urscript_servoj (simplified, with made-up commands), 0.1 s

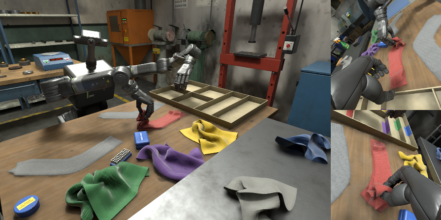R joints 124 20 -89 67 104 -69 -7, 665 -24 858, -5 -7 -100, 56 82 -9, 0, tips 15 39 124, 20 54 127, 5 53 126, -12 47 122, -27 48 110. L joints 122 37 -72 51 119 -90 -53, 671 236 932, 4 -13 -99, -26 96 -14, 44, tips 15 -17 125, 21 -76 125, 4 -77 125, -12 -77 122, -28 -79 109. Torso joints 79. Base. Camera 1329 -550 1272, -64 65 -42, 72 70 -2
right: servoj([2.1723, 0.3441, -1.5512, 1.1764, 1.8144, -1.1986, -0.1241])
right: rq_move(255)
right: set_thumb([0.015, 0.039, 0.124])
right: set_index([0.020, 0.054, 0.127])
right: set_middle([0.005, 0.053, 0.126])
right: set_ring([-0.012, 0.047, 0.122])
right: set_little([-0.027, 0.048, 0.110])
left: servoj([2.1228, 0.6502, -1.2481, 0.8835, 2.0792, -1.5717, -0.9323])
left: rq_move(138)
left: set_thumb([0.015, -0.017, 0.125])
left: set_index([0.021, -0.076, 0.125])
left: set_middle([0.004, -0.077, 0.125])
left: set_ring([-0.012, -0.077, 0.122])
left: set_little([-0.028, -0.079, 0.109])
set_torso([0.079])
set_base([0.000, 0.000, 0.0000])

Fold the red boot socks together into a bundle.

right: servoj([2.1647, 0.2484, -1.5465, 1.0300, 1.8373, -1.2637, -0.2189])
right: rq_move(254)
right: set_thumb([0.018, 0.070, 0.110])
right: set_index([0.019, 0.033, 0.117])
right: set_middle([0.004, 0.042, 0.120])
right: set_ring([-0.012, 0.048, 0.122])
left: set_thumb([0.015, -0.017, 0.124])
